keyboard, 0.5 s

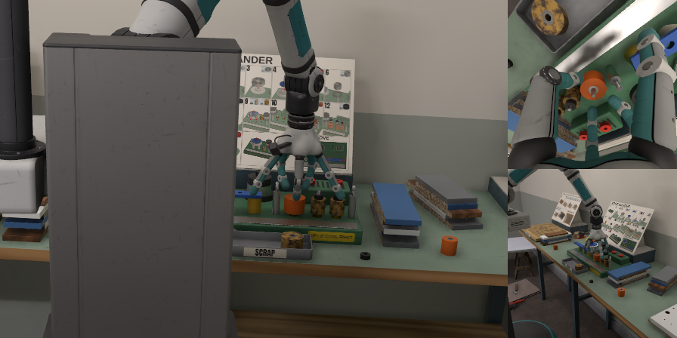R 126 582 1676, 0 100 2, 1 -2 100, 56, tips 0 -36 146, 96 -31 142, 21 29 146, -21 29 146, -98 -32 141. Base. Camera 646, 2 31 95, 100 -5 0

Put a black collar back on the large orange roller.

> d60 r7 s58 k1 q3 z3 thumb 0 -1 1 index 10 -3 -8 middle 1 1 1 ring -1 2 1 little -8 -2 -7
